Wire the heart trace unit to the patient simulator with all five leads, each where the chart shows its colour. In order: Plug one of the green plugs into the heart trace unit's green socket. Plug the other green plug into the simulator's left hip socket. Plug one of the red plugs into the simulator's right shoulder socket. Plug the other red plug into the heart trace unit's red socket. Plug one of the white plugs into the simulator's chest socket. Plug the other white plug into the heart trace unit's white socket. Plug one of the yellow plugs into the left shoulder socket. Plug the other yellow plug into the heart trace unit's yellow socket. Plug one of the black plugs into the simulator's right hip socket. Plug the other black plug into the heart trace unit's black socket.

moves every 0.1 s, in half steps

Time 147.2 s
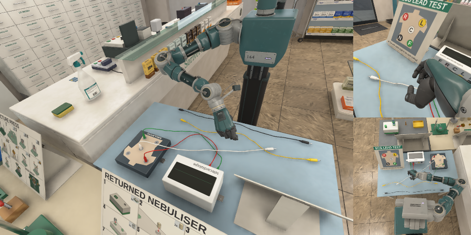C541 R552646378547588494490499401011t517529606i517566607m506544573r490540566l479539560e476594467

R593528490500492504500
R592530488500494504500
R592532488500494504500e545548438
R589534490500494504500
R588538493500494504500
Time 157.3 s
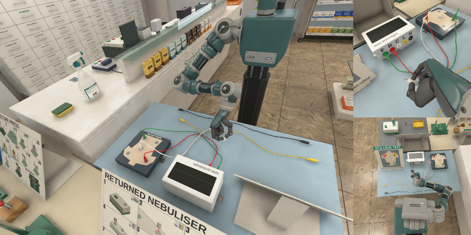C541 R537651378531579447406532493000t518537606i518558608m507545562r490543556l478542551e495625467

R459502503505532492500e498500504
R461504499505532492500
R460508490503532493500
R462514482503532493500
R462518470506532494500
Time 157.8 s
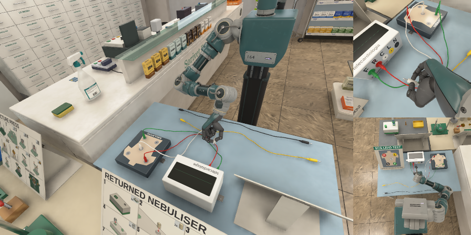C541 R525654376521579442410539520000t518537606i518558608m507545562r490543556l478542551e497626467

R461520458506532494500e516504466
R461522451503532493500
R463524450503528493500t501507497i502493496
R465522446502518496500t501509496i502491495
R467518445500508500500t501510495i502490494
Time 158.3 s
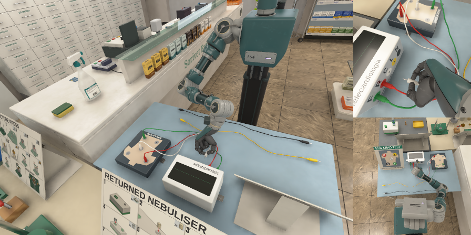C541 R515660363512580441419542541000t517537606i519558608m507545562r490543556l478542551e502628457

R475512454t502512494i502488493e502490470
R484506468t501513493i502487492
R494502483t502514491i501486490
Rt501511494i498489493
Rt501506497i498493496
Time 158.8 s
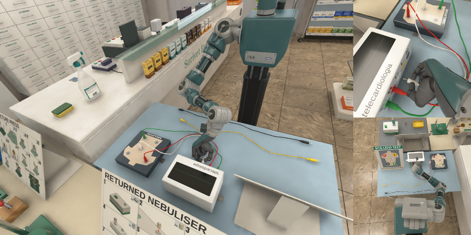C541 R512661357511580441419542541000t517537606i518557608m507545562r490543556l478542551e502626452

hold
Rt502506497
R500498500502500499500t502507496
R498496497507500496500
R496494493510500494500i502493496
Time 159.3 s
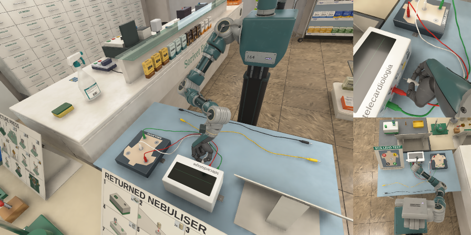C541 R511661357513581443420542542000t518537606i518557608m507545562r490543556l478542551e502626451

R495494492511500495500
R496494493509500496500
hold
hold
hold
R502500499
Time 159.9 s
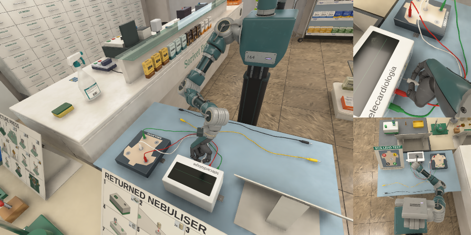C541 R510660356515584447421542544000t518537606i520557608m507545562r490543556l478542551e503624448

R501502497
R501502497
R501500497
hold
hold
R503500501
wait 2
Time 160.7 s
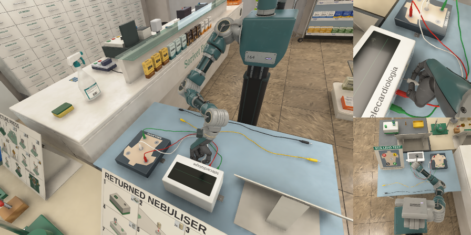C541 R510661355515584447421542544000t518537606i520557608m507545562r490543556l478542551e503624447

Rt501508496i500492496
R501498497
hold
R501498494
R501498494t502509495i502491495
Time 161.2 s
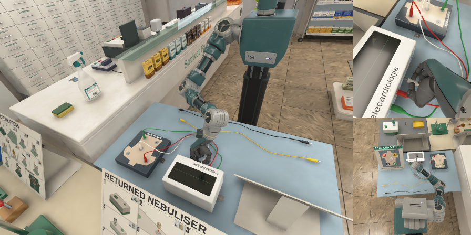C541 R510661354515584447421542544000t517537606i518557608m507545562r490543556l478542551e503624447

R500498496t502508496i502492496
R500498496
R500498496
R500498496t502510494i501490494
R498498494t502512493i501488493
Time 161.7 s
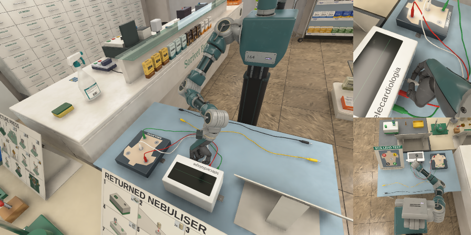C541 R509661353515584447421542544000t517537606i519557608m507545562r490543556l478542551e503624446

Rt502514492i502487492
R500498496t503515491i503485491
R500498496t503517489i503484489
Rt503518489i503483489
R498498494i503483488
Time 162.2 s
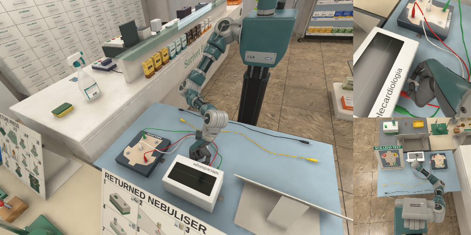C541 R509661353515584447421542544000t517538606i519557608m507545562r490543556l478542551e504623445

R498498494
R498498494
R500498493
R499498491
R499498491
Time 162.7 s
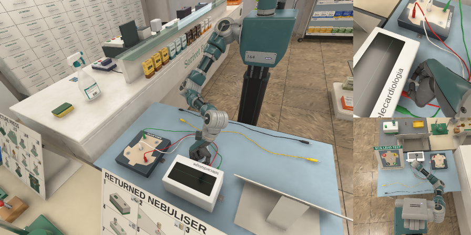C541 R509661352515584448421542544000t516538606i518557608m507545562r490543556l478542551e504623445

R499498491
R498498489
hold
R497498492
R498498494
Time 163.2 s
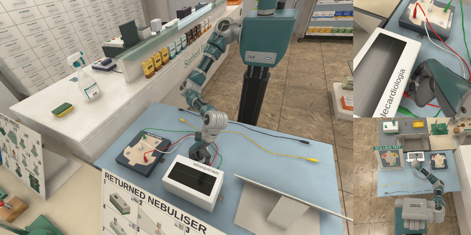C541 R508661351515584447421542544000t516538606i518557608m507545562r490543556l478542551e504623444

R500498493
R499498491
hold
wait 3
R501498494
R502498496
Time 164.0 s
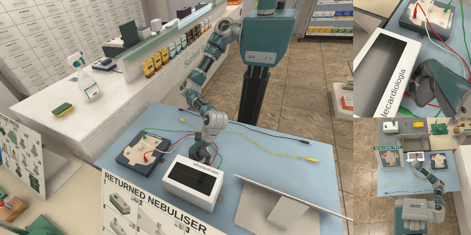C541 R508661351515584447421542544000t516538606i518557608m507545562r490543556l478542551e504623444

R502500499
R503500501t506518489i504483489
R504500502
hold
hold
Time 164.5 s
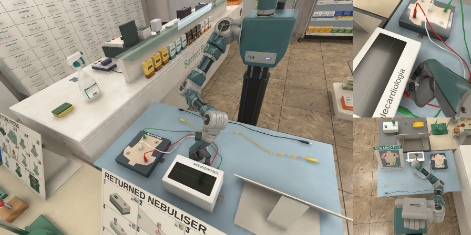C541 R508661351515584447421542544000t517537606i518557608m507545562r490543556l478542551e504623444

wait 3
R506500501
Rt504514492i503487492
R505498504t503510495i502491495m500501499r500500499l500501499
R506498506t503509495i502492495
hold
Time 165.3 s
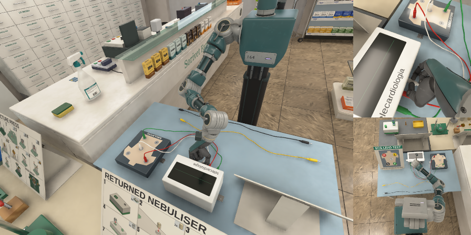C541 R509661351515584447421542544000t518537606i519557608m507546562r490543555l478542550e504623445

Rt502511494i502490494m500500501l500500501
Rt502513492i502488492
Rt502515491i502486491r500500501
Rt502516490i502484490
Rt502518488i504483489
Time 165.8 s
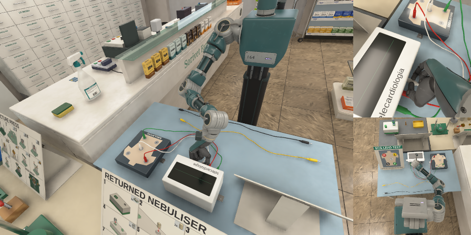C541 R509661352515584447421542544000t519537606i519557608m506546563r490543556l478542551e504623445

hold
hold
R503498501
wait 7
Rt501513492i502487492
Rt501504498i501496498
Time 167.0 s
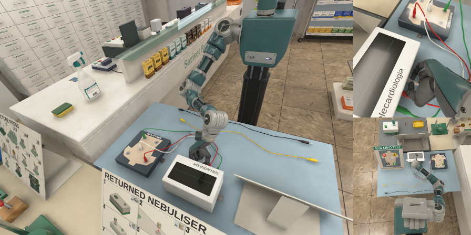C541 R509661352515584448421542545000t519537606i523558609m506546563r490543556l478542551e504623445

Rt500499500i499500500
Rt500498500i496501499
Rt500497500i499502499
Rt500497500i499502499
Rt499494500i498506499m500499502r500499502l500499501
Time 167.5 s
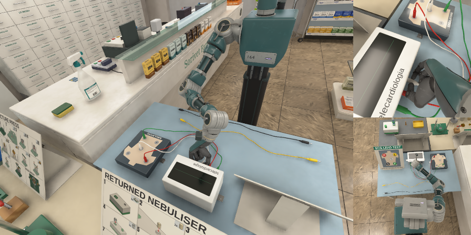C541 R509660351515584447421542544004t519534606i519561608m506546563r490543556l478542551e504623445

Rt499494501m500499505r500497503l500499502
Ri499504500m500500506r500497504l501498505
Rt499498500m500500506r500499506l501499503
Rm500500505r500500505l501498505
Rm500499504r500500504
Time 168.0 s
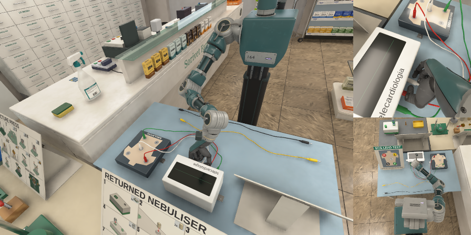C541 R509660351515584447421542544012t518529606i517566608m507545571r490540564l479539557e504623445

Rm500499503
R502496506m500499502r500500502l500500502
R502492511
R503484515
R501480516
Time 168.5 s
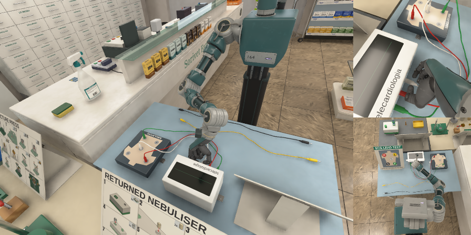C541 R509658354515584447421542544011t518529606i517566608m507543574r490540566l478539560e503623446

R502476518
R502478518
R503482515
R500488512
hold
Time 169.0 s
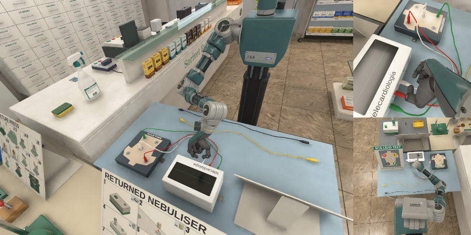C541 R508654357515584447421542544011t518529606i517566608m507543574r490540566l478539560e501623448

hold
hold
R501492513504496502500t500499500i500501500
R500484526508490505500
R498476544514484507500
R498474556520480509500
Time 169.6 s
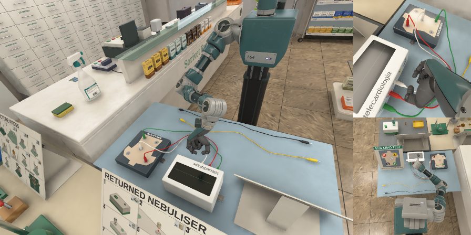C541 R508652362516587453417538541012t518528606i517567608m507543574r490540566l478539560e499622451

R497476559524478511500
R495480555524476511500e468472516
R492486548524476511500e464462514
R490490544525474513500e462456510
R488492541526474512500e461448506
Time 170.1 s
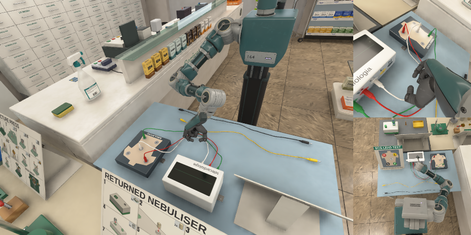C541 R506648376514596474407522529012t518528606i517567608m507543574r490540566l478539560e491614455

R487492539526476512500e460444504
R488494536525476510500e464442504
R489496535524476511500e469446503
R489494535524476511500e473448503
R490494537525476513500e477450501
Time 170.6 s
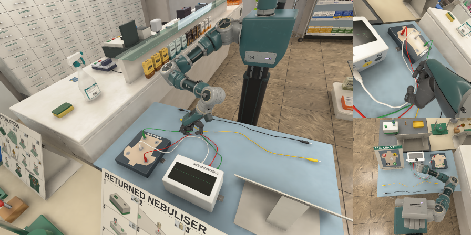C541 R502647387508600498401508511012t518528606i517567608m507543574r490540566l478539560e482601456

R492494539526474512500e479450501
R492496539526474512500e482454502
R490498540525476510500e483458504
R492498539524476511500e485460503
R490496537524476511500e489460502
